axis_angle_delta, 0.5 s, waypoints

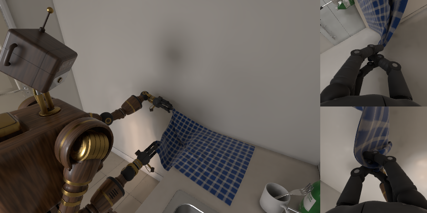R 447 -261 910, 98 -10 18, 20 55 -81, 0, tips 0 10 139, 23 -14 139, 0 19 151, -23 -13 139. L 725 -187 1032, 12 -95 -27, 48 30 -82, 0, tips 0 -2 141, 23 13 140, 0 -14 150, -23 12 140. Camera -137 -731 1569, 72 53 -45, 59 -81 -2

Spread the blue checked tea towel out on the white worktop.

right position: 0.0 0.0 5.0; rotation: -0.44 0.25 0.86 0.1; gripper: 0.0; thumb: 0.0 1.2 -0.9; index: 0.0 0.1 0.0; middle: 0.0 -3.1 -1.4; ring: 0.0 0.0 0.0
left position: 0.0 0.0 -0.1; rotation: 0.66 -0.02 0.75 0.1; thumb: 0.0 -1.5 -1.1; index: 0.0 0.0 0.0; middle: 0.0 2.5 -1.1; ring: 0.0 0.0 0.0
